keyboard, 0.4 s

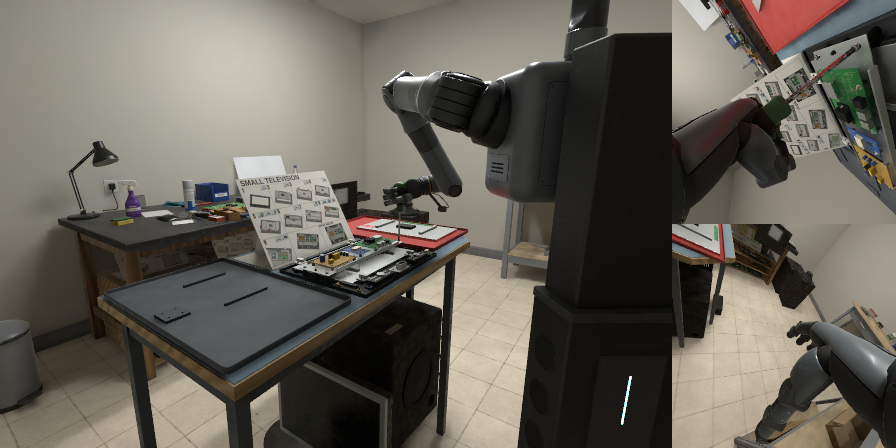R 983 187 1139, 0 100 0, -20 0 98, 96, tips 17 -26 116, 31 121 114, 6 122 115, -20 122 111. L 156 193 1185, -81 16 -56, 54 -19 -82, 0, tips 23 -35 94, 25 -44 67, 6 -38 65, -13 -37 60. Base. Camera 370, 0 22 98, 100 1 0

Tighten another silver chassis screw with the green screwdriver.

L> a7 w14 e14
